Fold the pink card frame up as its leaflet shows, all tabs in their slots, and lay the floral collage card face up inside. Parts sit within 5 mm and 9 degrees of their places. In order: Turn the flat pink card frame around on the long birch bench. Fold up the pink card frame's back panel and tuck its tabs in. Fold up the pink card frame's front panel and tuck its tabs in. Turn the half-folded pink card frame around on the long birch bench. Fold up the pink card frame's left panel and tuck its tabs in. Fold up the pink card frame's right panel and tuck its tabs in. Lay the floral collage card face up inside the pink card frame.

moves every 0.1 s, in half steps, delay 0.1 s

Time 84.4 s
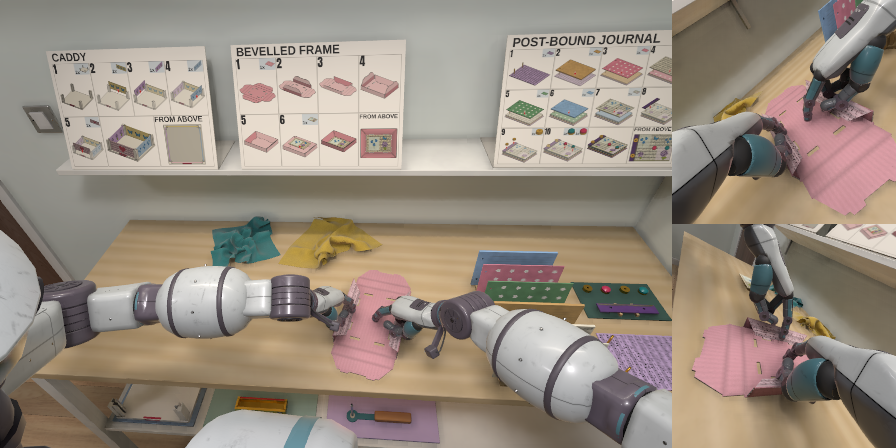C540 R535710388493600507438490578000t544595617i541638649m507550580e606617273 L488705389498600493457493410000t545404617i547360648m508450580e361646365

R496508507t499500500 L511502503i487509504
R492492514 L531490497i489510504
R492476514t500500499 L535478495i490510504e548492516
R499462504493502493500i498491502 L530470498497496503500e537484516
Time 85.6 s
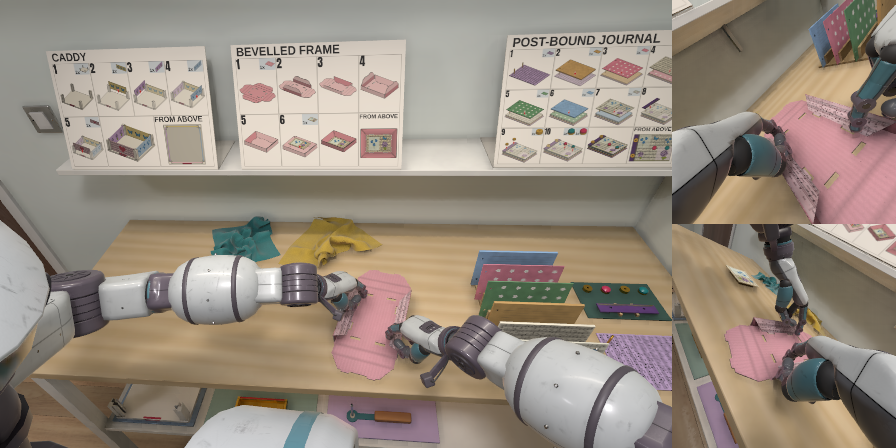C540 R539705367498600505458495591000t544595617i540636650m507550580e611604257 L495707404502600504443504418000t545404617i540365650m508450580e364643367

R528504505 L472504492
R533504518 L463504478
R537504536 L456504463
R538504547 L455504451i500500499e452502481
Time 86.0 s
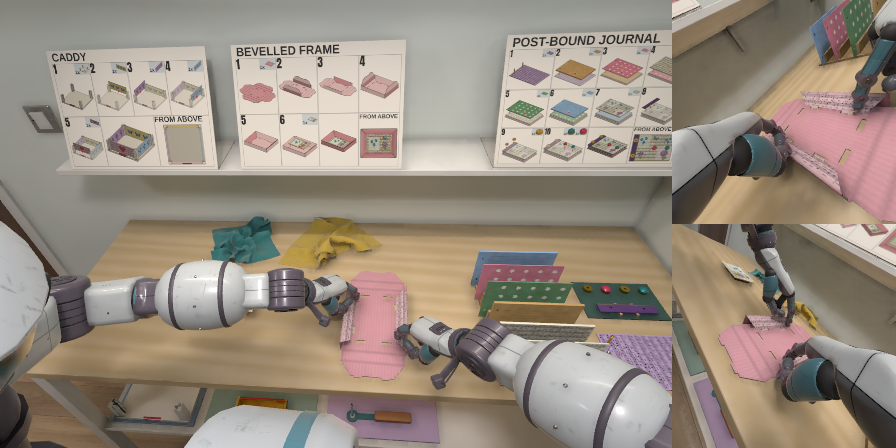C540 R546706371498600505458495591000t544595617i540637649m507550580e611604257 L488707400503600505443506418000t545404617i540364650m508450580e356644364

R531504557 L462504441e459504482
R521502562 L472502437e469508484
R507504565i499499500 L483506431e481516482
R500502564 L495502434i500501501e493516485
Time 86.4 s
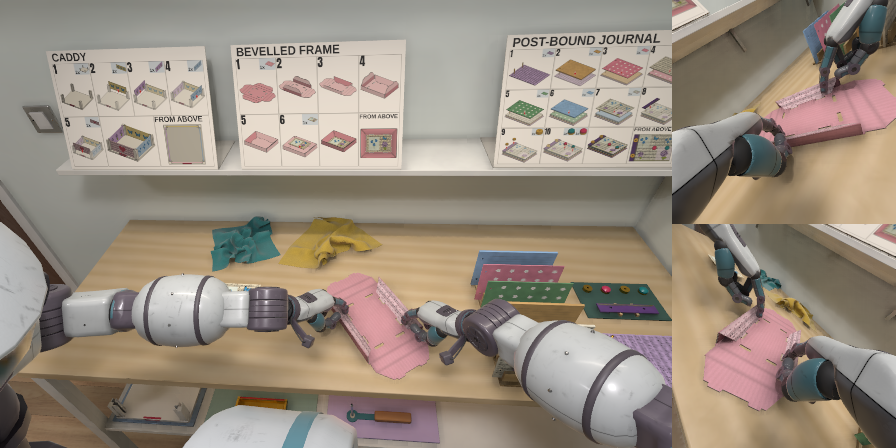C540 R550706383497600505458495590000t544595617i541637649m507550580e609609264 L482707388503600505443506418000t545404617i540363649m508450580e349646361

R494502555i499498501 L503502445i500502501e504514490
R491502538 L506504462
R492502523i498498501 L507504476
R496500510 L504502487i499504502
